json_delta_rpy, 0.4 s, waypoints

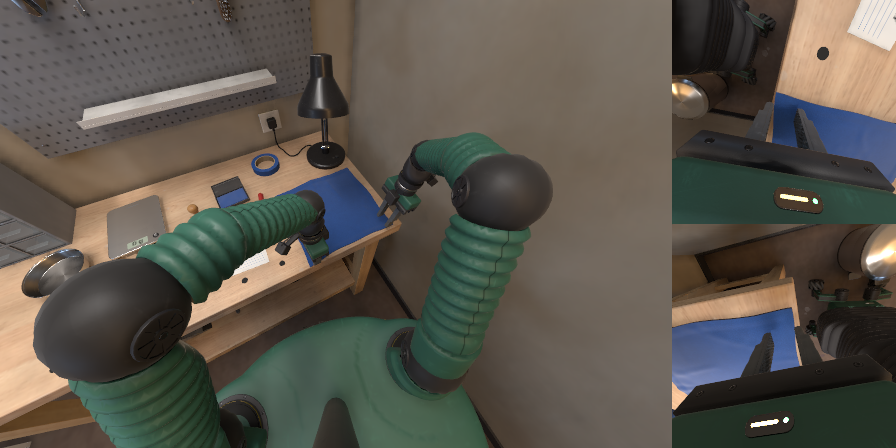R 452 -320 922, 3 22 -98, -98 -18 -7, 35. L 400 -55 919, 7 1 -100, 98 18 8, 35. Base. Head -19 57. Camera 99 -25 1542, 52 -18 -84, -32 -95 0

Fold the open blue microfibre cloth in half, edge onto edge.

{"right": {"position": {"x": -3.1, "y": -1.8, "z": -27.0}, "rotation": {"roll": -0.1, "pitch": 1.2, "yaw": 0.0}, "grip": 0.25}, "left": {"position": {"x": -3.2, "y": -1.3, "z": -26.4}, "rotation": {"roll": -0.1, "pitch": 1.3, "yaw": 0.0}, "grip": 0.24}, "base": {"forward": 0.1, "left": -0.1, "turn_left": 0.0}}
